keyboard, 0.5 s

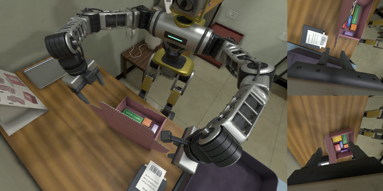R -144 461 328, 23 97 1, 47 -12 88, 85. L 153 475 121, -13 97 20, 48 -11 87, 35. Base. Camera 1500, 9 82 57, 99 -11 0

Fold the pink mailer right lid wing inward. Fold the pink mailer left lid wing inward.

R> a14 f13 s29 L> a18 w7
